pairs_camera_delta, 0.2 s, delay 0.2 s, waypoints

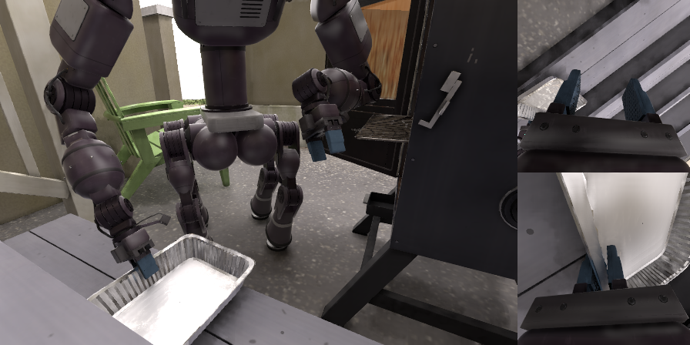R -284 253 649, 48 88 4, 68 -35 -64, 13. L 165 -49 608, 22 96 -16, 37 -23 -90, 60. Camera 715, -3 -93 -36

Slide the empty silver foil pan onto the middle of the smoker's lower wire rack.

R: position x=+28 y=-29 z=+14 rotation rx=-0.1 ry=-0.3 rz=+0.4 grip=-13 | L: position x=+0 y=+0 z=+0 rotation rx=-0.1 ry=-0.5 rz=+0.1
